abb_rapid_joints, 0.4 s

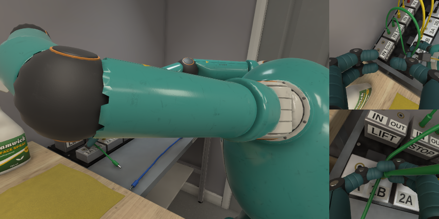R joints 121 -2 -103 55 -116 64 -15, 602 199 908, 72 0 -69, 26 -93 27, 0, tips 0 -10 128, 12 -2 127, -12 13 130. L joints 96 85 -64 89 -64 55 -134, 622 272 1096, 50 -51 -70, -85 -46 -27, 16, tips 0 17 130, 12 -16 131, -12 -16 131. Torso joints 441. Base. Camera 62 621 1262, 44 -83 -33, -88 -48 3
T_ROB_R: MoveAbsJ [120.7,-1.5,-103.2,55.5,-116.3,64.3,-14.6], vmax, fine, tool0;
T_ROB_R: g_MoveTo 0.0;
T_ROB_R: Set_thumb [0.0,-9.9,128.4];
T_ROB_R: Set_index [11.5,-2.0,126.6];
T_ROB_R: Set_middle [-11.5,12.8,130.3];
T_ROB_L: MoveAbsJ [95.8,85.2,-63.6,89.2,-64.0,55.2,-133.8], vmax, fine, tool0;
T_ROB_L: g_MoveTo 16.3;
T_ROB_L: Set_thumb [0.0,17.4,129.5];
T_ROB_L: Set_index [11.5,-16.0,130.7];
T_ROB_L: Set_middle [-11.5,-16.0,130.9];
Set_torso [441.3];
Set_base [0.0,0.0,0.0];

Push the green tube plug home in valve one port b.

T_ROB_R: MoveAbsJ [119.2,-2.4,-104.2,54.5,-117.1,63.5,-14.1], vmax, fine, tool0;
T_ROB_R: Set_thumb [0.0,7.5,116.0];
T_ROB_R: Set_index [11.5,-10.6,121.4];
T_ROB_R: Set_middle [-11.5,-3.4,121.1];
T_ROB_L: MoveAbsJ [96.0,85.0,-63.6,88.9,-64.1,55.4,-133.8], vmax, fine, tool0;
T_ROB_L: g_MoveTo 16.5;
T_ROB_L: Set_thumb [0.0,17.8,129.3];
T_ROB_L: Set_index [11.5,-16.4,130.4];
T_ROB_L: Set_middle [-11.5,-15.6,130.5];
Set_torso [440.5];
Set_base [0.1,0.0,0.0];
